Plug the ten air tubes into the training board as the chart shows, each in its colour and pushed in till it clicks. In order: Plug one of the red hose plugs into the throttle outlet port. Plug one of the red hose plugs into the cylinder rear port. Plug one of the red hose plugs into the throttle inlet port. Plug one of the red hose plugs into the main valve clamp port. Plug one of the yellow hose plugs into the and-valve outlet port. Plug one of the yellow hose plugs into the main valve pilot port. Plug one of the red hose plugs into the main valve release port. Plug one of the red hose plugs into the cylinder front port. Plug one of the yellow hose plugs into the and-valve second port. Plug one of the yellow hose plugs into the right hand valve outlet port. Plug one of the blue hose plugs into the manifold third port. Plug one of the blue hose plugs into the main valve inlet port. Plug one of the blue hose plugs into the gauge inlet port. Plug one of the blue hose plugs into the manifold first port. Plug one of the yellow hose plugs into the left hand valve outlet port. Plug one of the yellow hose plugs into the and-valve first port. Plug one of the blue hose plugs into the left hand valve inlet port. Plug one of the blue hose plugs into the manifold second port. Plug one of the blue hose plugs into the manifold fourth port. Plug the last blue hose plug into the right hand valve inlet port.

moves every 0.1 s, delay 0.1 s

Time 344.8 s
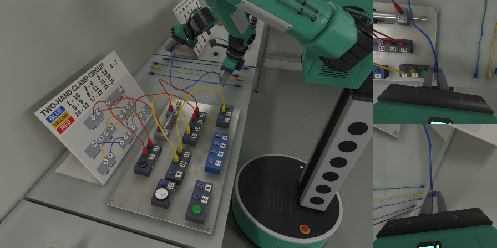C540 R484615518433569527426439472012e567589583 L538633476476597510540500592012e518518408

R515493507486514503500 L482486498502500505500e498504478
R516495506486514502500 L483486497502500505500e499504479
R515495506487514501500 L483487497502499506500
R515494506487514502500 L483487499502499506500
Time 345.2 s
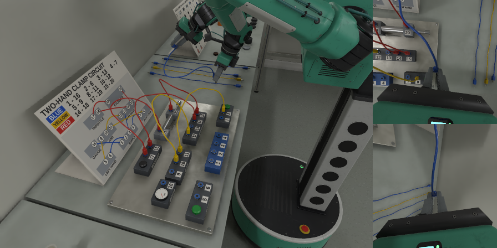C540 R490613521436572526426433500012e571593586 L531627475470595512539501592012e518518400

R514494507487514502500 L482487499502500505500
R514495506486513502500 L482487499502500505500e500503482
R514495506486513502500 L482486498502499505500e498510479
R514496506487514502500 L482486498502499505500
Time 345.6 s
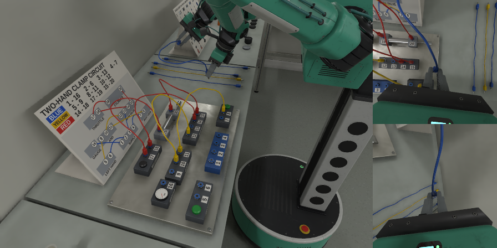C540 R496611524439575524430434528012e574598587 L523622474463592515539501592012e519519393

R513495506487514502500 L482486498502500506500
R514495506487514502500 L482486499503500506500
R514496506486514502500 L482485499503499505500
R514496506486514502500 L482485499502499505500
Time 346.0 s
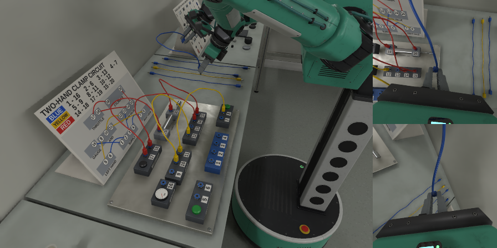C540 R501609526441578521440440553012e578603588 L515617474456588518538500593012e520518387

R513496506487514502500 L482485499502499505500
R512496505487514503500 L482486499502500506500
R512497504487514502500 L482486498502500506500
R512498504486514502500e509504506 L483486497502499505500
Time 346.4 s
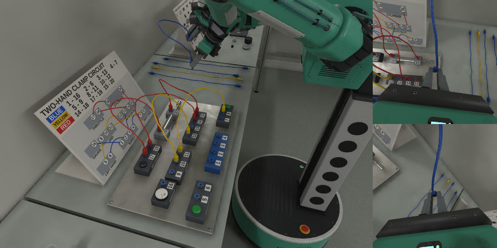C540 R506608529442580517455451575012e581609588 L507611473449584520537501593012e522517383

R513498504486514502500e510497511 L487488498502499504500e499508488
R514497504487513502500e511494514 L491492500501500503500e496512490
R513497504487513502500e511495512 L495496500
R512497504486514502500e511501508
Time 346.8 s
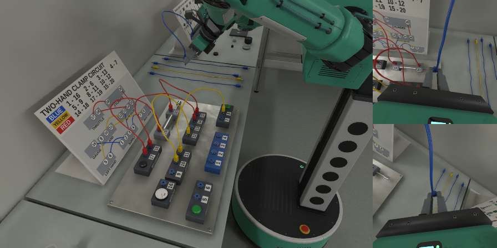C540 R511607530443581513473467590012e586607593 L501607473445581521537500593012e521519379

R512498504486514502500e511505506
R512499503487513502500e511500510
R512499503487513502500e511500509
R511499502487513502500e511507504
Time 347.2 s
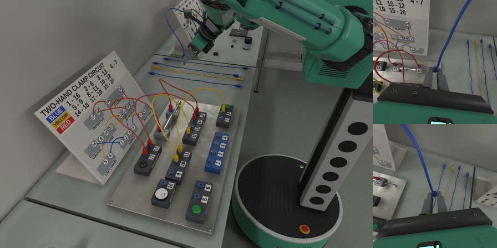C540 R515606532442581508493485599012e590607597 L501607473445581521537500593012e521519379

R509499502489511502500e509510501
R507499501492508501500
R504499501496505501500
R502499500
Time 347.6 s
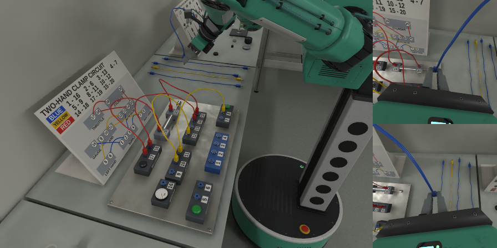C540 R519606533442581505507499600012e593611597 L501607473445581521537500593012e521519379

R501500499500500500500
hold
hold
B498505500
B493513500
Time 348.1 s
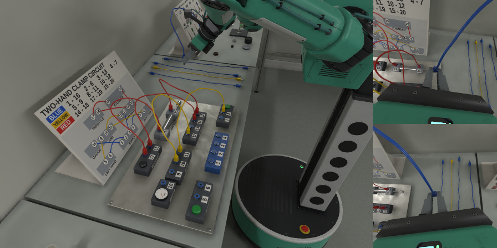C540 R519607533442581505508500600012e593611596 L501607473445581521537501593012e521519379

B488522500
B484531500
B480539500
B476547500
